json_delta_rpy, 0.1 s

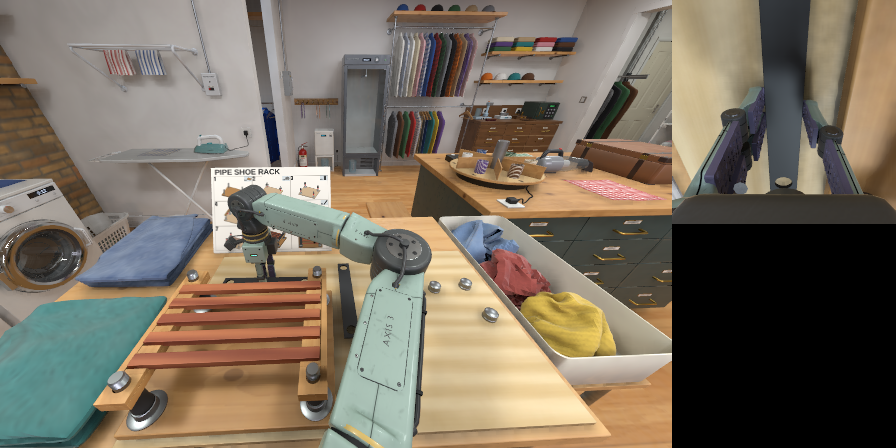R 758 20 32, 0 0 -100, -96 29 0, 36. Base. Camera 241 -28 511, 81 -26 -52, -31 -95 0

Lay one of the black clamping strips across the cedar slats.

{"arm": {"position": {"x": 0.3, "y": -0.1, "z": 3.0}, "grip": 0.00}}
